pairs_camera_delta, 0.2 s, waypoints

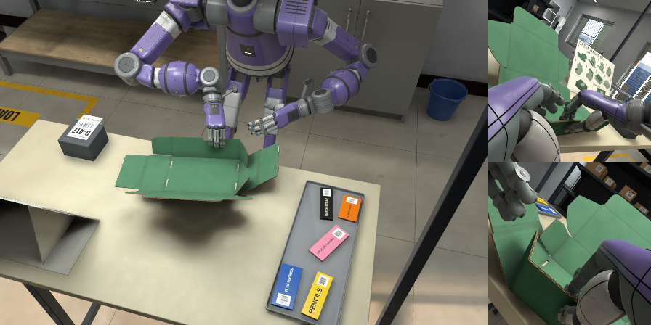R -82 -62 1488, 1 87 48, 10 48 -87, 0, tips 15 39 124, 21 52 125, 4 50 125, -12 47 120. L 48 -162 1495, -86 -2 51, 43 -57 70, 96, tips 15 20 119, 21 -117 118, 4 -115 120, -13 -117 115. Base. Camera 1916, -2 -67 -74

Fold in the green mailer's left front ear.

R: position x=+18 y=+7 z=-6 rotation rx=+0.0 ry=+0.5 rz=+0.5 thumb thumb_x=-2 thumb_y=+28 thumb_z=-13 index index_x=-2 index_y=-23 index_z=-13 middle middle_x=+0 middle_y=-2 middle_z=-1 ring ring_x=+1 ring_y=-4 ring_z=-2 | L: position x=+8 y=+7 z=-15 rotation rx=-8.3 ry=+4.3 rz=-1.5 thumb thumb_x=+0 thumb_y=-3 thumb_z=+2 index index_x=+0 index_y=+6 index_z=+3 middle middle_x=+0 middle_y=+5 middle_z=+3 ring ring_x=+0 ring_y=+4 ring_z=+3
